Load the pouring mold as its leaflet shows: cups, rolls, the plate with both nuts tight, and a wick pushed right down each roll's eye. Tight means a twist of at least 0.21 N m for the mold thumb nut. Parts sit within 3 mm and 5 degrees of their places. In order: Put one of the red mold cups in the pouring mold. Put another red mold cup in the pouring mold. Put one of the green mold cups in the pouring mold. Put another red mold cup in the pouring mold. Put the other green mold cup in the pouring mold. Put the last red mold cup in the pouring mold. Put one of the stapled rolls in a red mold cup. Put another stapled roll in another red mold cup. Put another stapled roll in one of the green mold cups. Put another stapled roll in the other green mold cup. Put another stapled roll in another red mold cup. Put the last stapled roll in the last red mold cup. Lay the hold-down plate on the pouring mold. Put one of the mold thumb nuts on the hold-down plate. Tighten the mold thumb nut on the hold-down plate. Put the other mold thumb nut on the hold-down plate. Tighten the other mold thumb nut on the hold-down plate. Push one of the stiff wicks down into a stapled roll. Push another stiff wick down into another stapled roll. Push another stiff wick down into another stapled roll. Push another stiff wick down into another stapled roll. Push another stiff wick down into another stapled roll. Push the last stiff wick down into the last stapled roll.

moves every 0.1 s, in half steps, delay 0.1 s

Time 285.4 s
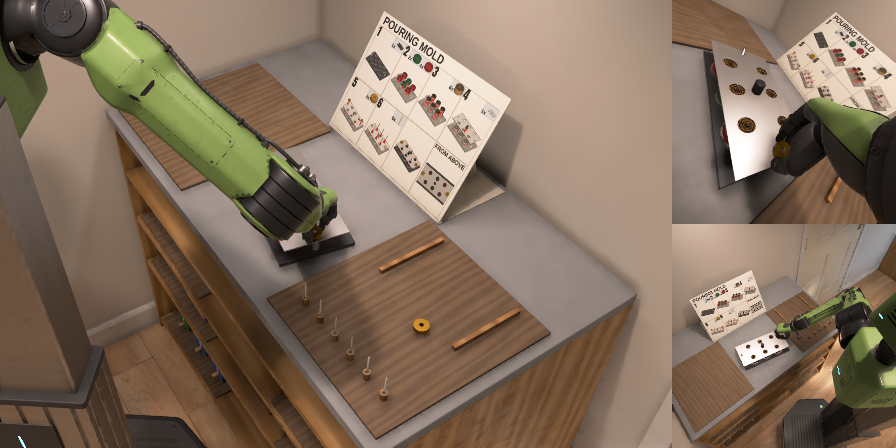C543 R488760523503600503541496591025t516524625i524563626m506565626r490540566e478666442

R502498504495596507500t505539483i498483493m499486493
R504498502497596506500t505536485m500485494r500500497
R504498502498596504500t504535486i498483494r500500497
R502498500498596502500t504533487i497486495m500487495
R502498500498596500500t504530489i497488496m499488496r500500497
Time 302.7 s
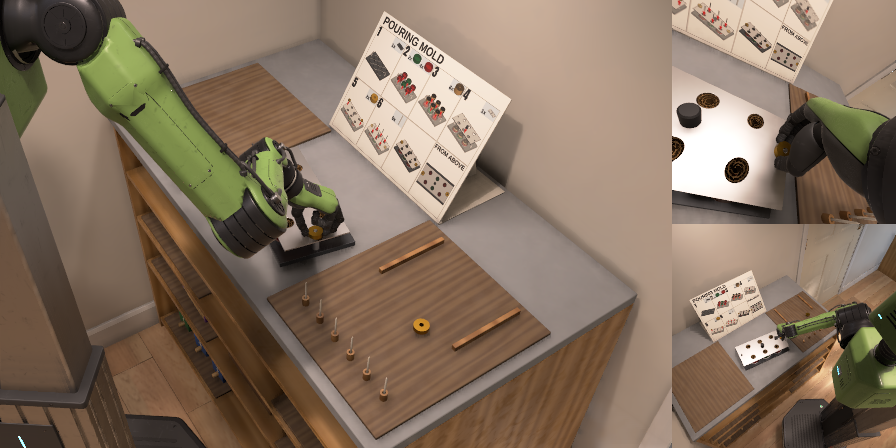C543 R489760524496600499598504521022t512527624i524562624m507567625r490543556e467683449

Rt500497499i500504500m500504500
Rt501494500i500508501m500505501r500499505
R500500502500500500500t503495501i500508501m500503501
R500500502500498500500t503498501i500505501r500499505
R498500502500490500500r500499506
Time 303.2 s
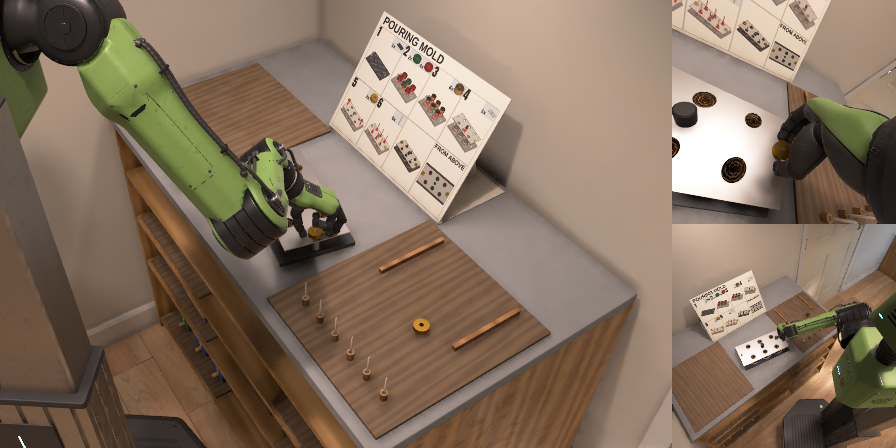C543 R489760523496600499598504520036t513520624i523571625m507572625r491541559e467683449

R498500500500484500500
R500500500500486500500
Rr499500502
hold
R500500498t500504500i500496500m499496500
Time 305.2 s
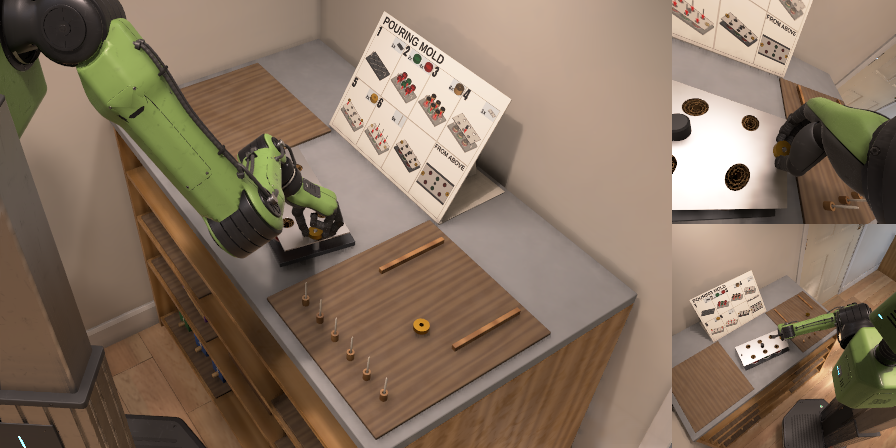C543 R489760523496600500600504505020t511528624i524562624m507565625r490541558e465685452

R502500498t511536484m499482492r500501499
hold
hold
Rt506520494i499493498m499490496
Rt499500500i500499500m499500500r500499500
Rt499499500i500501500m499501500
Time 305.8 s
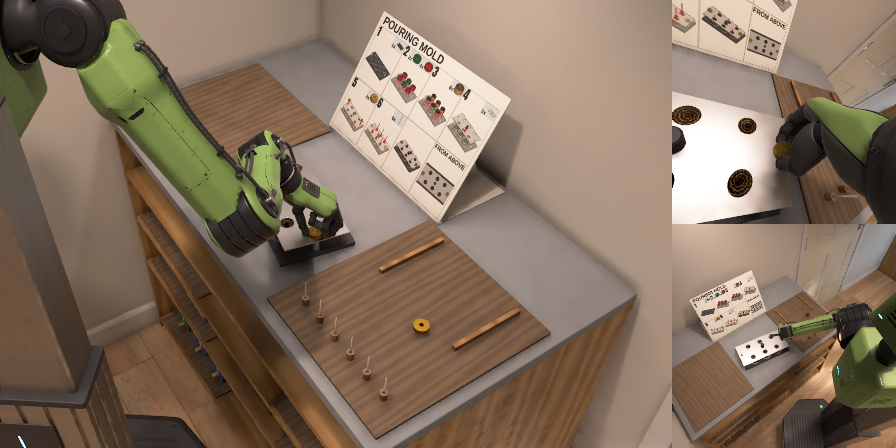C543 R489760523496600500600504497020t510528624i524561624m508565625r490542556e464686453

Rt500498500i499503500m500503500
Rt500498500i499504500m500504500
Rt502493499i500509500m500508500r500500503
Rt504490500i500513501m500508500r500499505
Rt505493500i500509501r500499505
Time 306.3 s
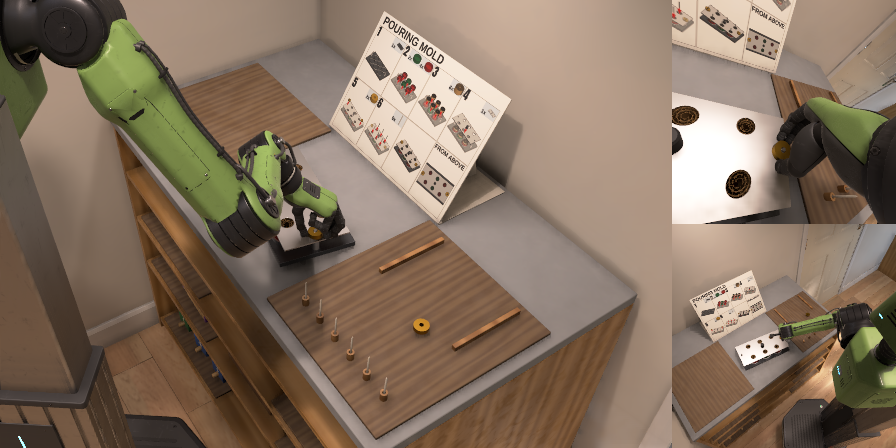C543 R489760523496600500600504496031t509523624i524567625m507570625r490541557e464686453

Rt504498500m499503500r500499506
R498498502t502501500i500501500r500500505
R498494502
R500488500500500498500
R500478498500500496500
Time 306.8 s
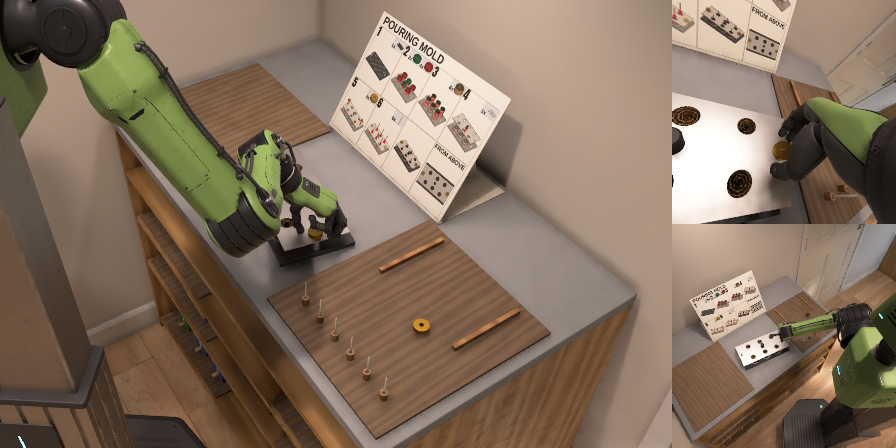C543 R489759523496600500600504496044t515517624i524576625m506577625r490540565e464686453

R500468498500500496500
R498462500499500494500
R498458500499500494500
R500466516500496496500
R505482544500488498500
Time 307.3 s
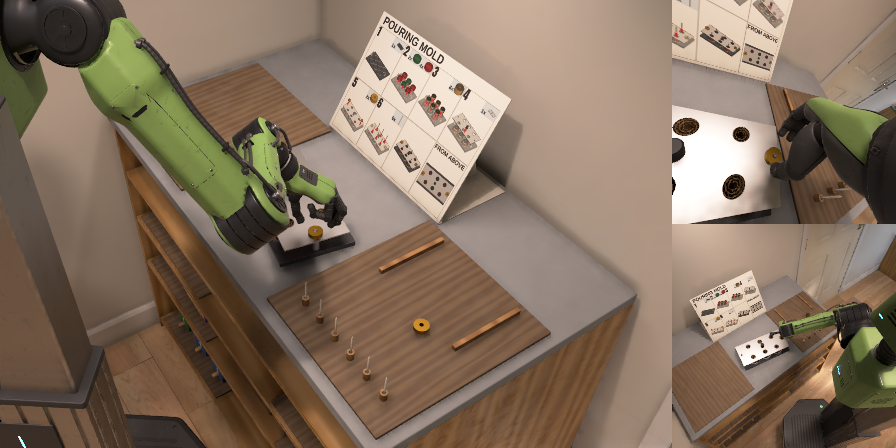C543 R489751523500600500600500496044t515517624i524576625m506577625r490540565e468683452

R510494571500480502500
R514498591500476502500
R515498603500472502500
R516496609500468502500
R514496609500468502500
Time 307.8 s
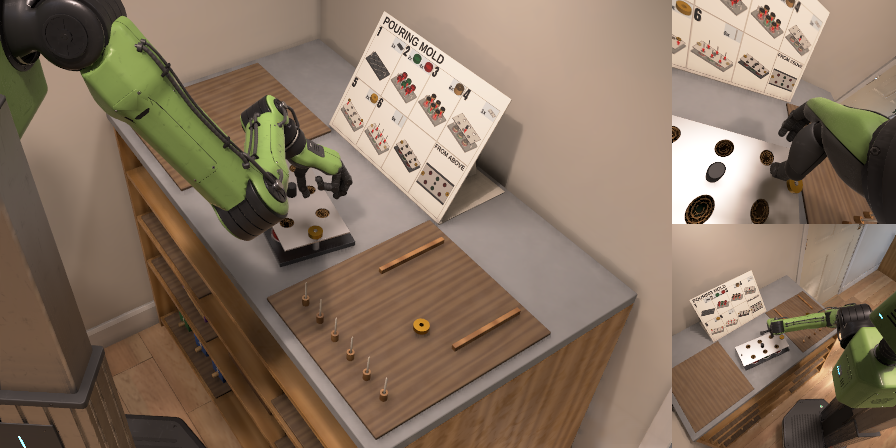C543 R492748542500600500599500514044t515517624i524576625m506577625r490540565e466688465

R514494607502468500500
R513496597502470500500
R513496581502474498500
R508498555502482498500
R505498524
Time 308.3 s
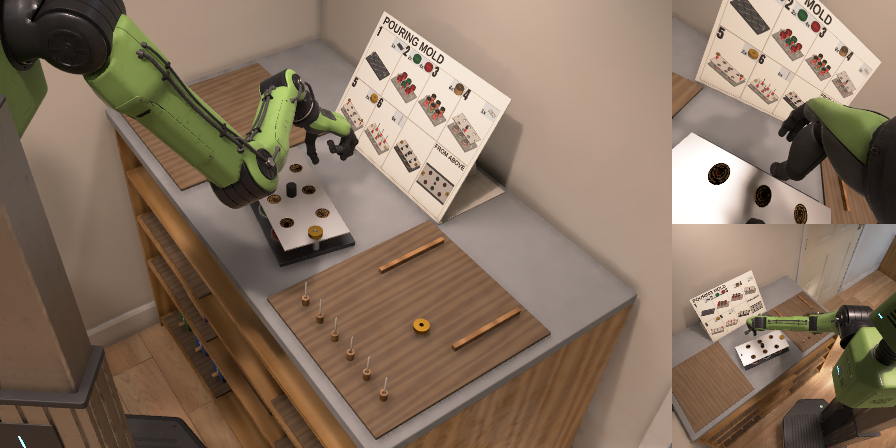C543 R495748569499600499591501541044t515517624i524576625m506577625r490540565e461691485

hold
hold
hold
hold
B500500494
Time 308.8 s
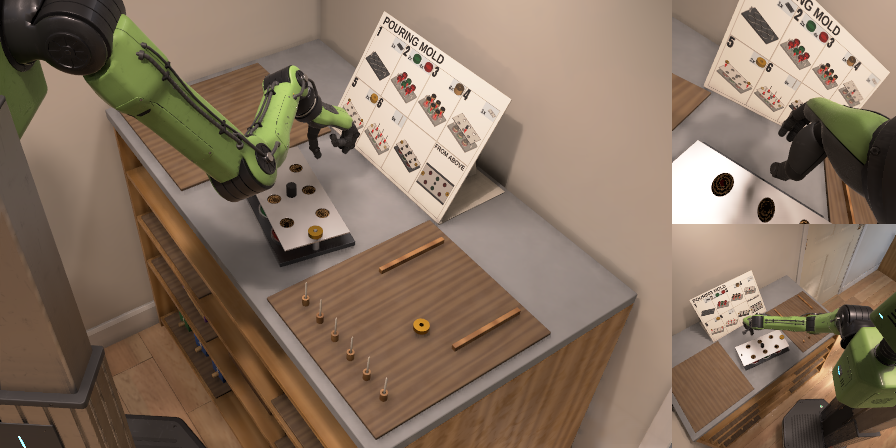C543 R496747572500600500590500544044t515517624i524576625m506577625r490540565e461691488

B500500482
B500500468
R502500496 B500500456
B500500446
B500500437
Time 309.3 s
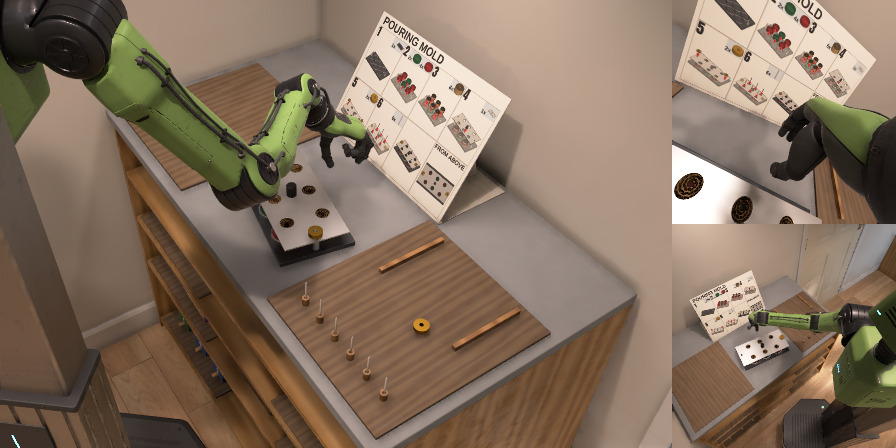C543 R505747561500600500593500536044t515517624i524576625m506577625r490540565e463691480

R500500500 B500500430
B500500425
R500498498 B500500423
B500500422
B500500425
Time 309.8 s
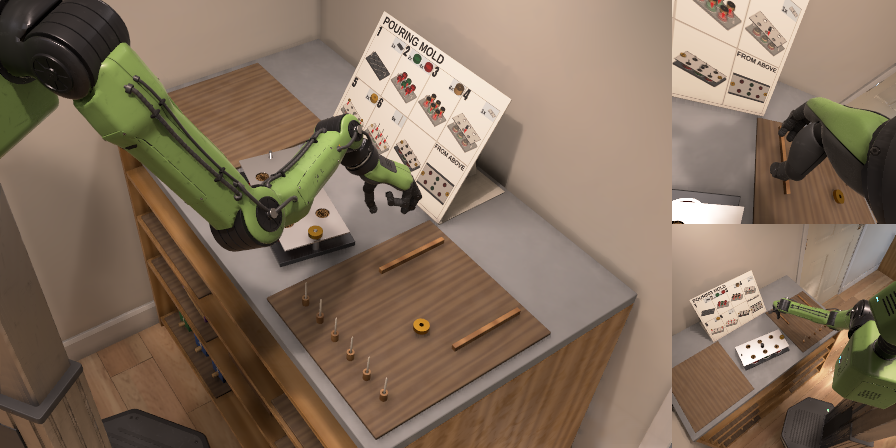C543 R527748523500600500599500511044t515517624i524576625m506577625r490540565e465691456

B500500430
B500500436
B500500444
B499500455
R500500502 B499500467
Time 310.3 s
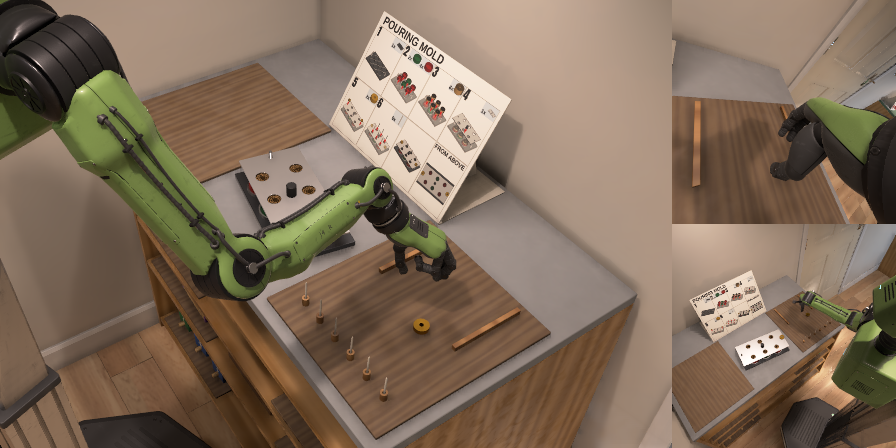C543 R538747482500600500599500486044t515517624i524576625m506577625r490540565e461691432

B500500480
hold
R500498504
hold
hold
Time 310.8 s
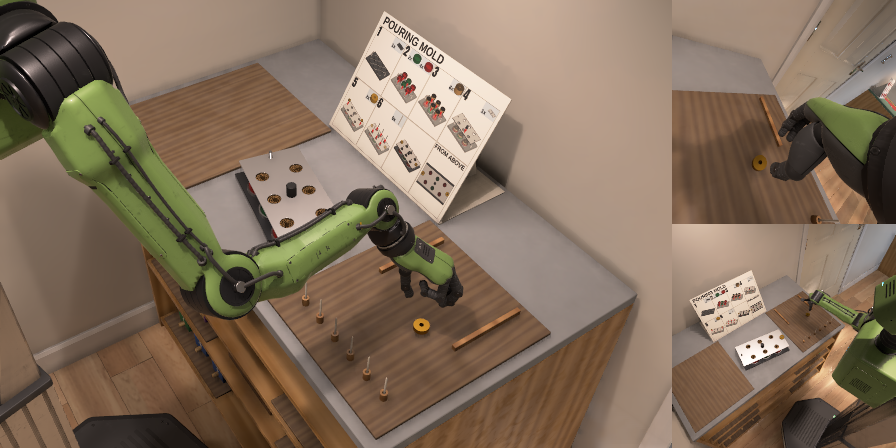C543 R539748471500600500598500479044t515517624i524576625m506577625r490540565e459691426

hold
R500504500500498500500
R500530502500490500500
R500558504500482500500
R498568502500480500500
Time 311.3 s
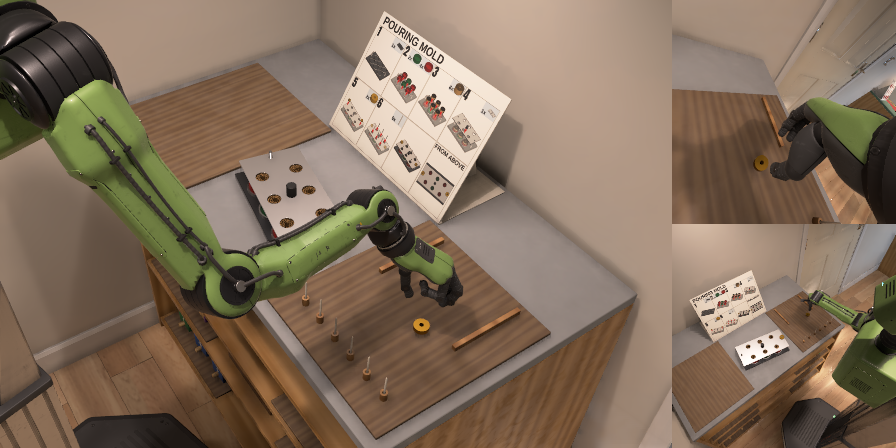C543 R539750472500600500598500482044t515517624i524576625m506577625r490540565e459691427

R500558502500482500500
R500536500500488500500
hold
hold
hold
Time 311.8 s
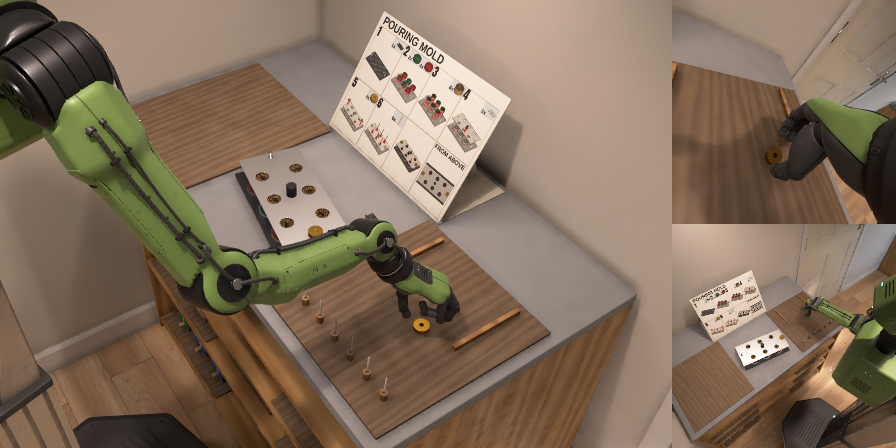C543 R539762472500600500600500495044t515517624i524576625m506577625r490540565e457693430

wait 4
R500498498
hold
R500500498500500500500
hold
hold
R500516500500496500500
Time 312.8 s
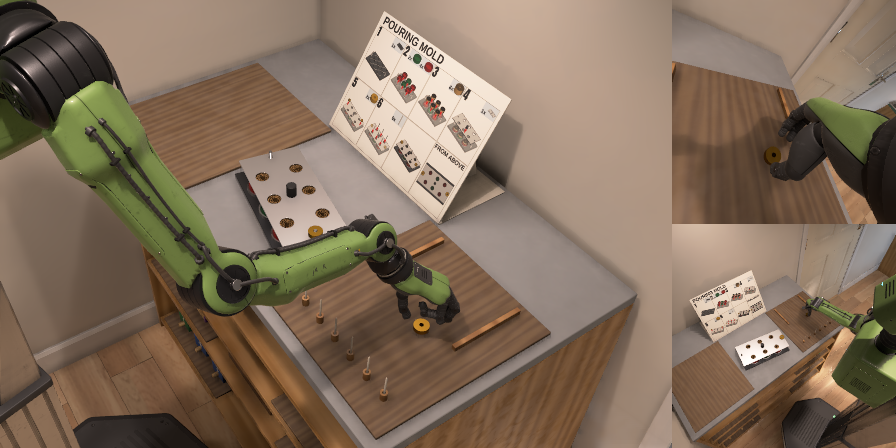C543 R539762472500600500600500495044t515517624i524576625m506577625r490540565e457693430

R500530498500494500500
R500536500502492500500
R500532500502492500500
R498520498
hold
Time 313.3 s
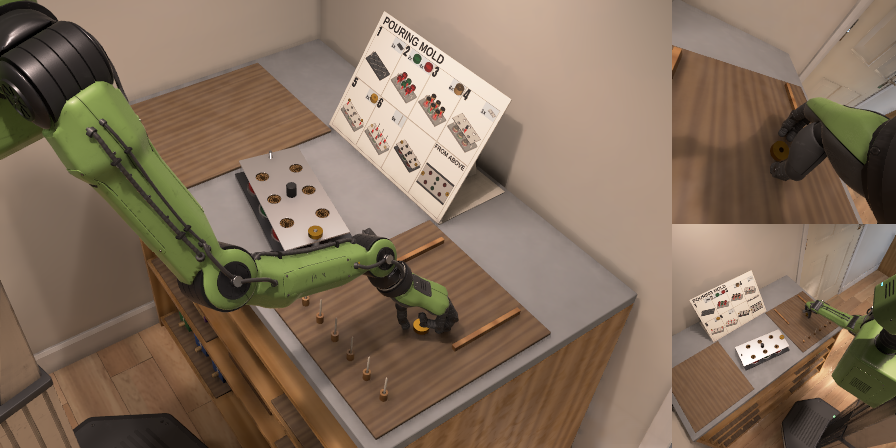C543 R539769472500600500600500500044t515517624i524576625m506577625r490540565e457694432

R500498500500500500500
Rt500504501i500496500m500496500
Rt500505501i500495500m500495500
Ri500495500
Rt500505500i500495500m500495500
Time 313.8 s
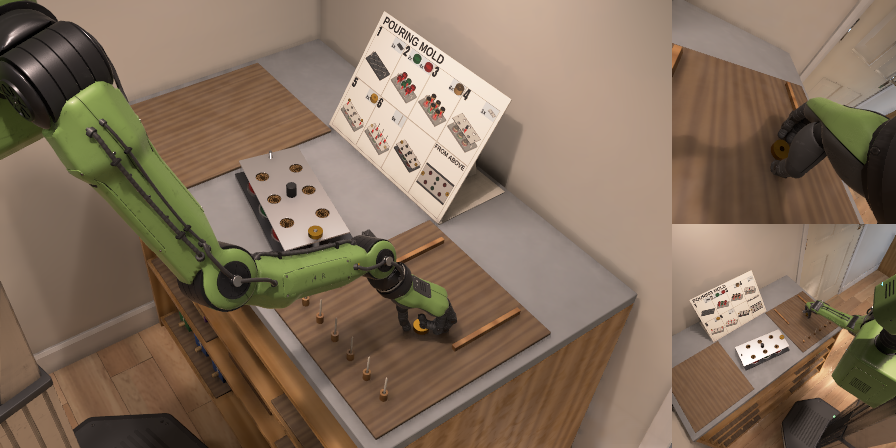C543 R539769471500600500600500500037t515521625i524572625m506573625r490540565e457694432

Rt500505500i500495500m500495500
Rt500505500i500495500m500495500
Rt500505500i500495500m500495500
Rt500503500i500495500m500495500
Rt500501500i500500499m500495500
Rt501506498i499498499m500499499
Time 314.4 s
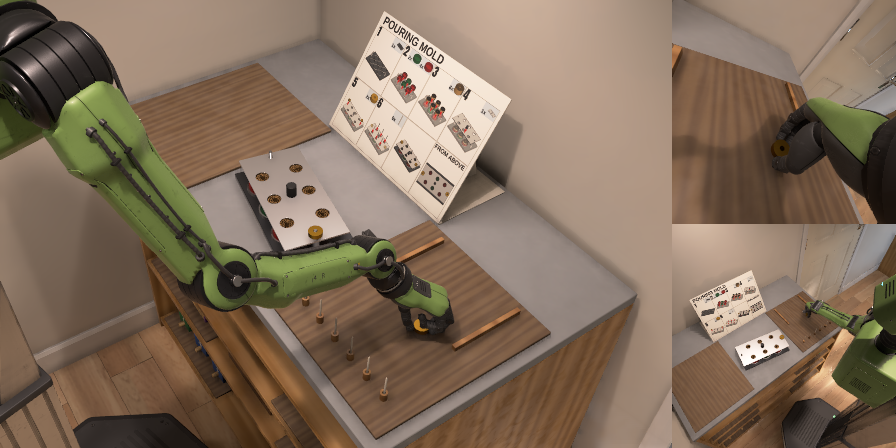C543 R539769472500600500600500500025t515526625i524566626m506565626r490540565e457694432

Rt501512497i499496499m500498498r500500499
Rt501514497i499494499m500497498r500500497
Rt501511497
R500496500i499493498m500495498r500500497
R500472500500506500500r500500497
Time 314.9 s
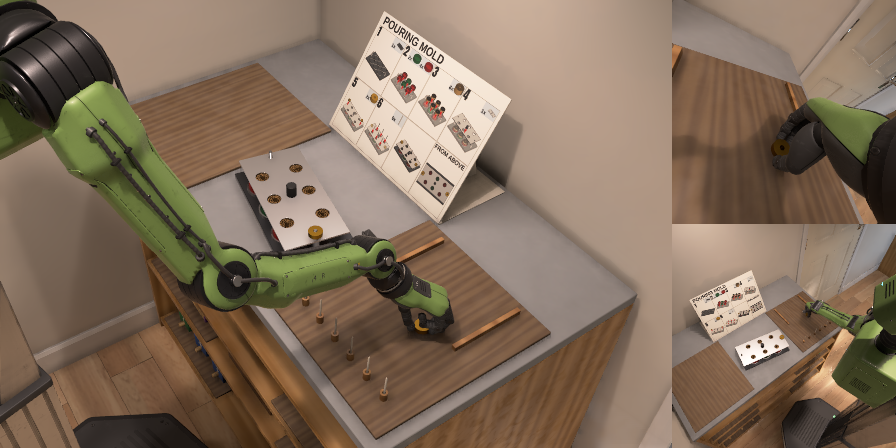C543 R539769472500600500600500500023t515528624i524566626m506565625r490540563e457694432

R500442500500514500500
R498422498500522500500m500496499r500501497
R491414493500526500500
R468426479500526500500t501513497i499493498m500495498r500501497
R446450464500526500500t501514497i499492498m500494498
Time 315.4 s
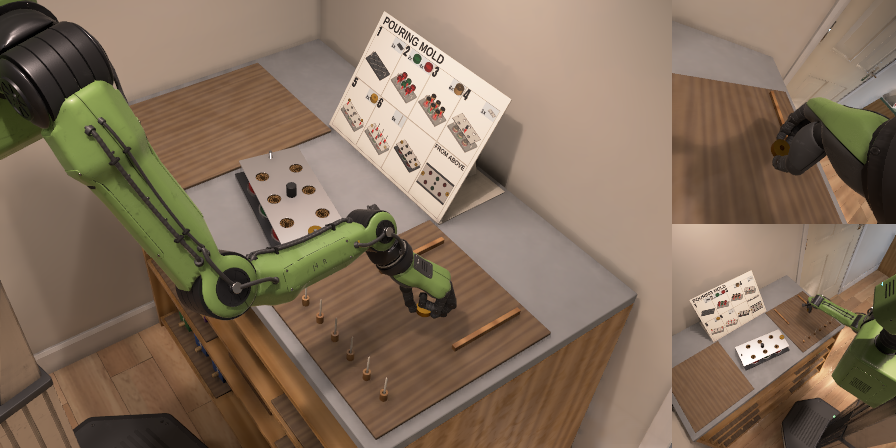C543 R538754471501600500599500486023t515528624i524566625m506565625r490541559e457692426

R441476460500520502500t501515496r500501498
R450492467498512502500
R470500481r500501499
hold
R500502502500500500500
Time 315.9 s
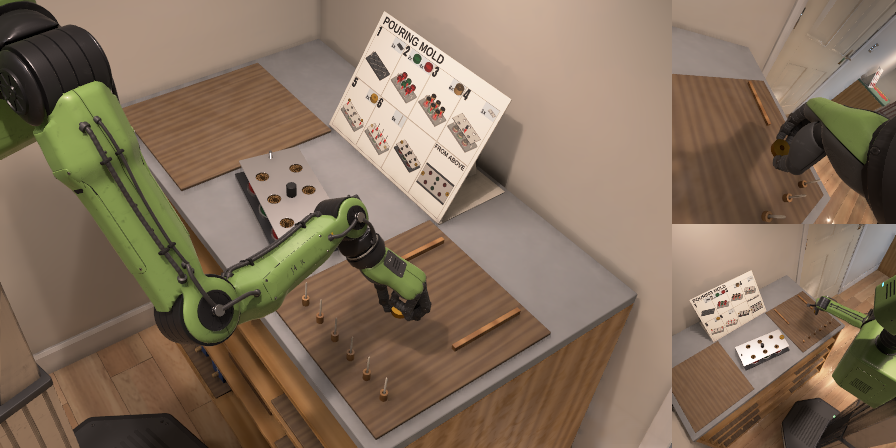C543 R526747462500600500596500472022t514528624i524566625m506565625r490543556e453690414

hold
hold
B500500504
B500500513
B500500524
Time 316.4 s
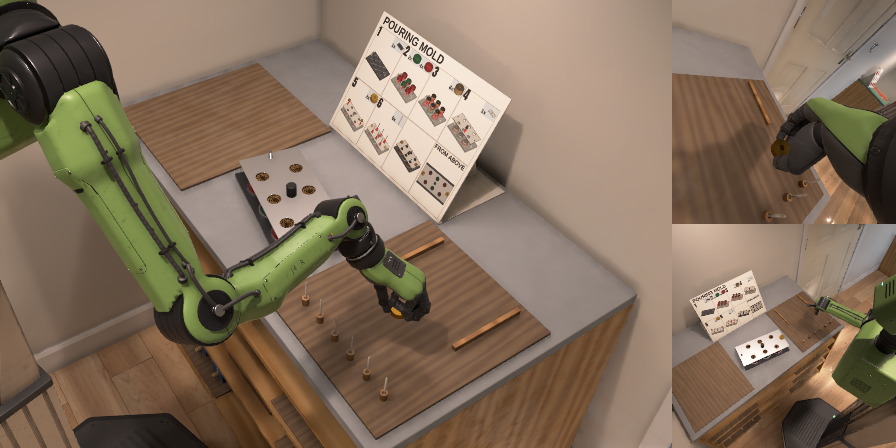C543 R526747463500600500596500472022t514528624i524566625m506565625r490543556e453690414

B500500533
R500500504 B500500541
B500500549
R498498502t502510498i499494499m500496499 B500500557
B500500564
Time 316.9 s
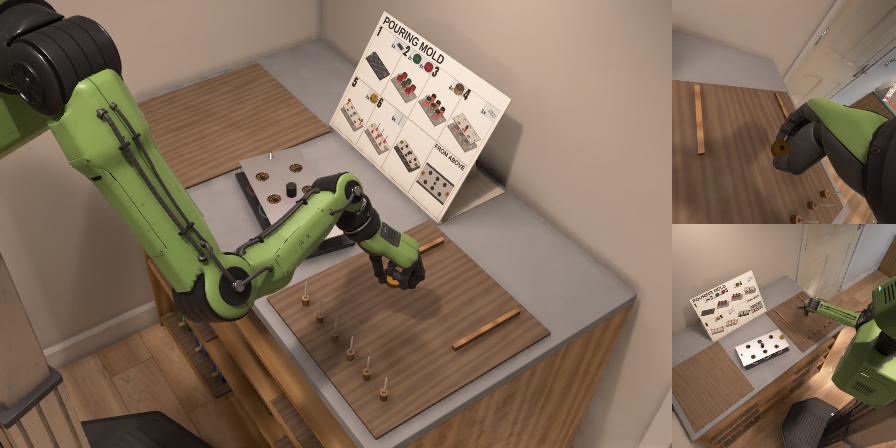C543 R524747483500600500599500484022t514528624i524566625m506565625r490543556e458690425

Rm500495498 B500500570
B500500574
Rt501512497i499492498 B500500578
Rt501513497m499495498 B500500581
R498500502500498500500t501512497i499493498 B500500583
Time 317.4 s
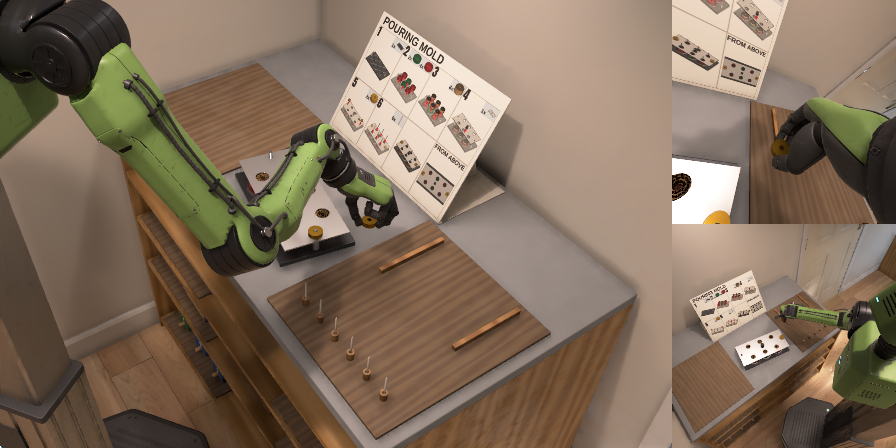C543 R513747522500600500599500511023t515527625i524566626m506565625r490543556e464690449

Rt501510497i499494498m500496498 B500500583
Rm500496499 B500500582
B500500581
B500500578
R500498498 B500500574
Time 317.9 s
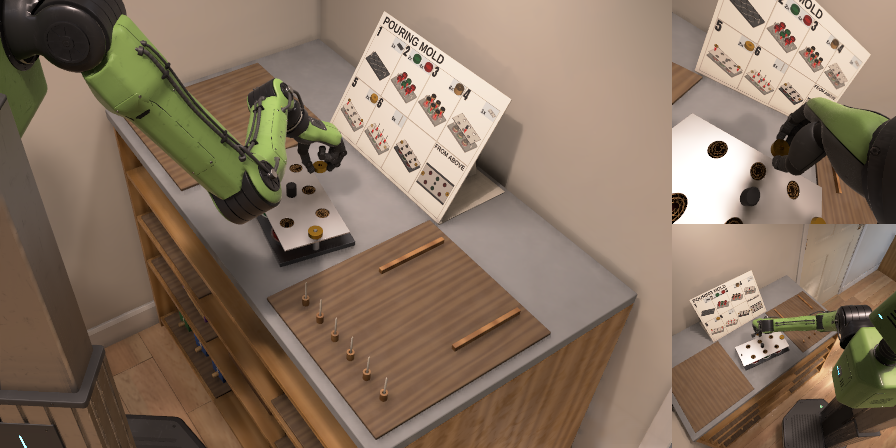C543 R487747562500600500591500541023t515527624i524566625m506565625r490543556e463690477

B500500568
B500500562
B500500556
B500500548
B500500539
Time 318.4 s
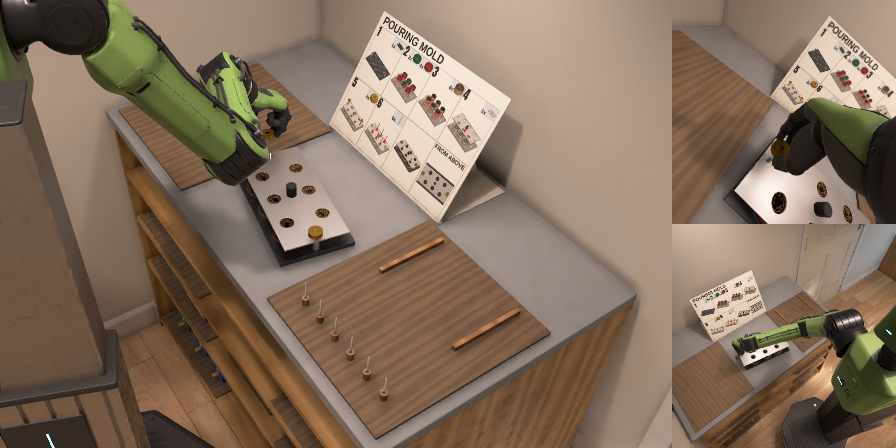C543 R459747587500600500578500562023t515527624i524566625m506565625r490543556e456690499

R502500498 B500500530
Rt500510498 B500500522
R502500498500502500500 B500500512
hold
hold
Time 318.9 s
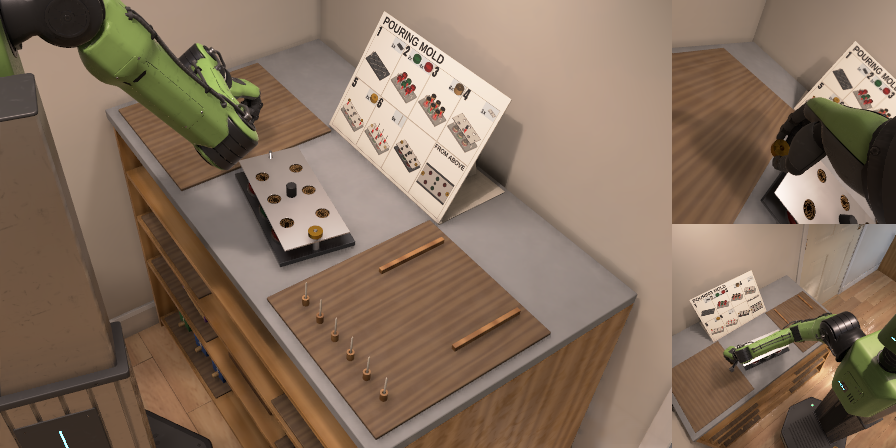C543 R445747596500600500572500569023t515527624i524566625m506565625r490543556e451690508

hold
R532502476505490493500 B500500500
R563504455509480487500
R578506443511474489500
R572504446509472493500
